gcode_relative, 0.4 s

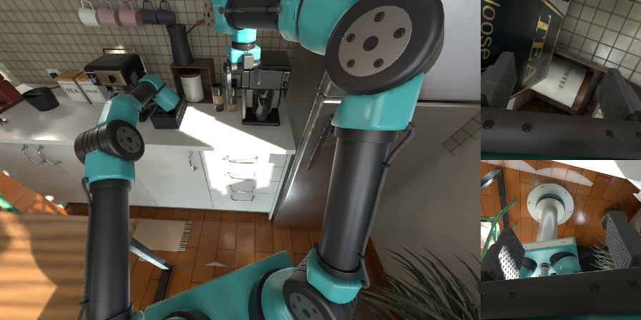R 606 -234 322, 0 0 -100, 0 -100 0, 94. L 961 55 137, 92 9 -39, 39 3 92, 93. Camera 44 -26 589, 63 -22 -75, -33 -94 0

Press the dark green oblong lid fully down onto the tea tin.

T2 G91 G1 X1.0 Y0.3 Z-4.2 A0.0 B0.0 C0.0 S93.6
